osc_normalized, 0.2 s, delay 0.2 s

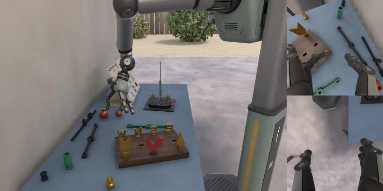R 460 -371 434, 0 0 -100, 76 65 0, 126, tips 0 -75 145, 23 74 147, 0 74 147, -23 74 147. L 374 554 178, -12 51 -85, 98 21 0, 51, tips 0 35 145, 23 -101 130, 0 -34 147, -23 -102 130. Base. Camera -440 1050 609, 71 -60 -36, -65 -76 -2

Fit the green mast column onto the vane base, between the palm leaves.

[-0.001, 0.003, 0.001, 0.000, 0.000, 0.000, -1.00, 0.000, 0.000, 0.000, 0.000, 0.000, 0.000, 0.000, 0.000, 0.000, 0.000, 0.000, 0.000, -0.051, 0.229, -0.059, 0.109, 0.008, -0.176, 0.14, 0.000, 0.000, 0.000, 0.000, 0.000, 0.000, 0.000, 0.000, 0.000, 0.000, 0.000, 0.000, 0.000, 0.000, 0.000]
